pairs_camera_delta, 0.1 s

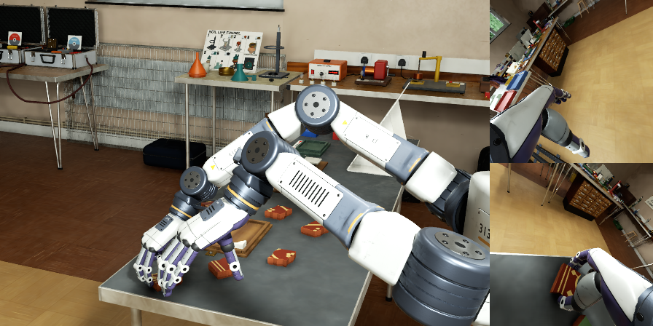R -186 255 1386, -2 95 30, -82 16 -55, 59, tips 15 8 124, 24 82 125, 6 82 125, -10 40 65, -21 39 58. L -68 183 972, -2 95 30, 96 -7 26, 96, tips 15 12 123, 21 -106 124, 4 -106 125, -13 -107 122, -28 -104 102. Base. Camera 688, 2 -95 -30

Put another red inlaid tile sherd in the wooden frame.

R: position x=+0 y=+0 z=+0 grip=-16 thumb thumb_x=+1 thumb_y=+23 thumb_z=-2 index index_x=-1 index_y=-11 index_z=-1 middle middle_x=+0 middle_y=-11 middle_z=-2 ring ring_x=+0 ring_y=+0 ring_z=-3 little little_x=+1 little_y=+0 little_z=-3 | base forward=+0 left=+0 turn_left=+0.0
